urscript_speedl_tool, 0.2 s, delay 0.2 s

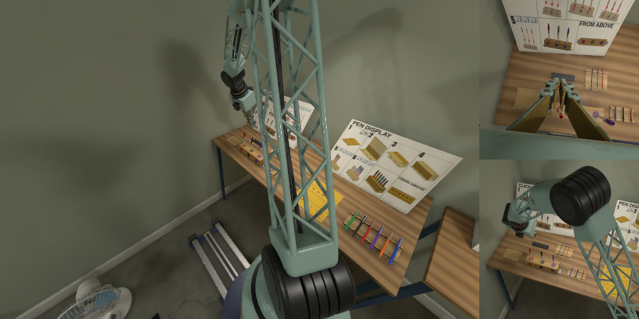R 79 507 897, 32 90 28, 64 1 -77, 3. Camera 684, 0 67 74, 100 0 0

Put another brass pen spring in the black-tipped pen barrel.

speedl(in_tool([-0.086, 0.130, -0.084, 0.00, 0.00, 0.00]), a=5)
rq_move(255)
